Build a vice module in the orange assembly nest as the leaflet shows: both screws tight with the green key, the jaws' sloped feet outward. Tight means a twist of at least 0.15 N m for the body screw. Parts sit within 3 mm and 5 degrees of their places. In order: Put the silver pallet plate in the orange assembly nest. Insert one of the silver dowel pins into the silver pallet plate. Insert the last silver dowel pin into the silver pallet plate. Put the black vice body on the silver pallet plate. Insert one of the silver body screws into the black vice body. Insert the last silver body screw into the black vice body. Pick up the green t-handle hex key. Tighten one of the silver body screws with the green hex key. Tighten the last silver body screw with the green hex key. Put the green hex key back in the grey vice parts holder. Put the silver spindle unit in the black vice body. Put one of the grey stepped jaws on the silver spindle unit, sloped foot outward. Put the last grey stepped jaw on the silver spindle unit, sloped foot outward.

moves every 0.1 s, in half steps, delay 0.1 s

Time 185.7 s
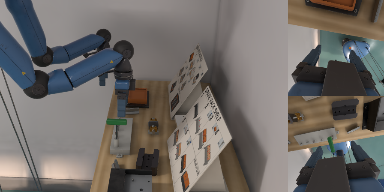C523 R487658578500600500497500400094e415623551 L457680705500600500497500400094e394633657

hold
R498494501500498497500 L494496492500498500500
R495484503500494493500 L486492483500494497500
R490466507500486486500 L472482463499486496500
R484448511501478477500 L455472443501478494500
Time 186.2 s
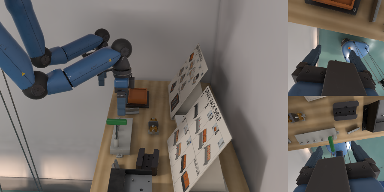C523 R486656579504600500500500400094e414623551 L455679703501600500500500400094e392634656

R476430514503472469500 L444466430500472493500
R474416518506468464500 L438464421500470493500
R473410521508466463500 L437462420501468492500
R474414523509466464500 L438462421501468492500
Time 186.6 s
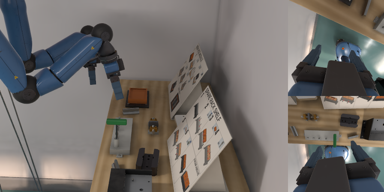C523 R481637583531595508526500403094e405628550 L441671685507600502525500403094e374637641

R479428519511470470500 L445466429501472494500
R484444516508478477500 L452472438501476494500
R491460511506484484500 L465480454500482497500
R494474509506490491500 L477486470500488497500
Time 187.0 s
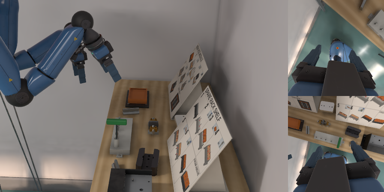C523 R477625586544587520541500409094e401630549 L431665673511599505541500409094e361636634

R496486505504494495500 L486492483499492498500
R498494504 L494496492
L499500496
L499500498500500500500
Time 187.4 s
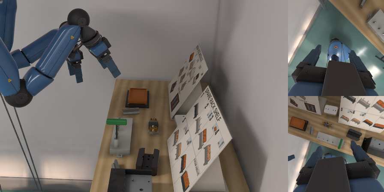C523 R476622587547585524545500411094e400630549 L429663669512599506545500411094e356634632

L500500500
hold
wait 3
B500501500
B503505502
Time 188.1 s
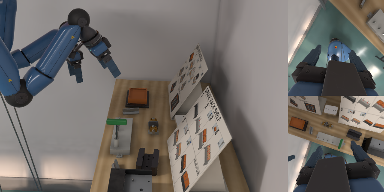C523 R476622587546585524545500411094e400630549 L429663669512599506545500411094e356634632

R500498500 B509514505
B515523507
B520532510
B525539513
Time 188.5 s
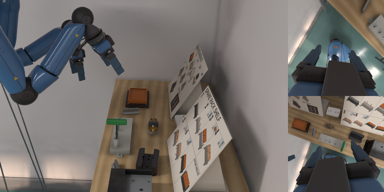C523 R482622598546585525547500412094e407630559 L432663679512599506547500412094e361634641

B529546515
B532550516
B533554518
B534556518
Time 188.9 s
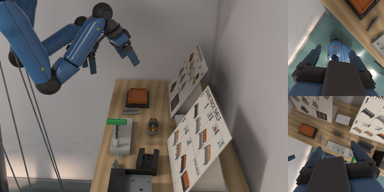C523 R494622623545585526551500414094e419630576 L442663702511599506551500414094e369634657

B534556518
B534554518
B532551517
B529546515
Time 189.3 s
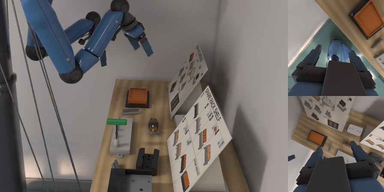C523 R509622659543585529556500417094e438630611 L452663734511599507556500417094e384634688

B525540513
B521533511
B516525508
B510516505
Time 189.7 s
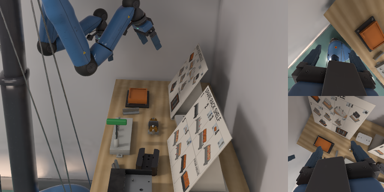C523 R517622679542586530559500419094e447630628 L456664753511599507559499419094e390634704

hold
hold
hold
hold
